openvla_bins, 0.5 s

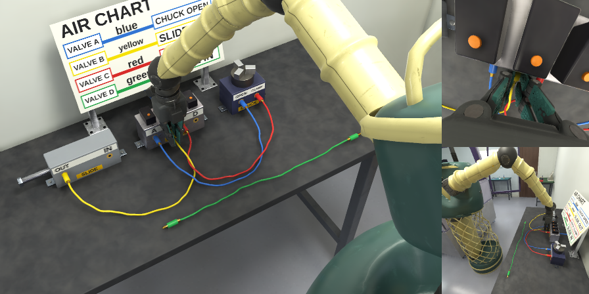R -135 -33 1469, 2 67 74, 87 -38 32, 12. Base. Camera 1131, -2 -66 -75

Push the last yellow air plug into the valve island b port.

131 130 126 128 128 128 1 128 128 128
